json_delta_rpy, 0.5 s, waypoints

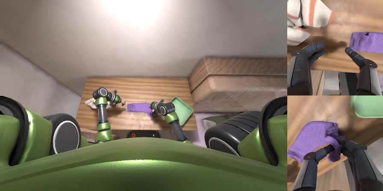R 314 -90 865, 0 0 -100, -63 -78 0, 0, tips 0 -5 141, 12 9 145, -12 8 144. L 373 215 864, 0 0 -100, 0 -100 0, 51, tips 0 35 146, 12 -34 146, -12 -33 146. Base. Head 0 66. Camera 91 0 1696, 41 0 -91, 0 -100 0

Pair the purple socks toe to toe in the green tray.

{"right": {"position": {"x": 9.1, "y": 12.9, "z": 4.6}, "rotation": {"roll": 0.1, "pitch": 0.1, "yaw": 1.9}, "thumb": {"thumb_x": 0.0, "thumb_y": 12.6, "thumb_z": -6.3}, "index": {"index_x": 0.0, "index_y": -13.6, "index_z": -6.3}, "middle": {"middle_x": 0.0, "middle_y": -11.8, "middle_z": -5.7}}, "left": {"position": {"x": -0.2, "y": -0.1, "z": 0.0}, "thumb": {"thumb_x": 0.0, "thumb_y": -0.1, "thumb_z": 0.1}, "index": {"index_x": 0.0, "index_y": 0.3, "index_z": 0.1}, "middle": {"middle_x": 0.0, "middle_y": 0.1, "middle_z": 0.0}}, "head": {"pan": 0.1, "tilt": -0.1}}
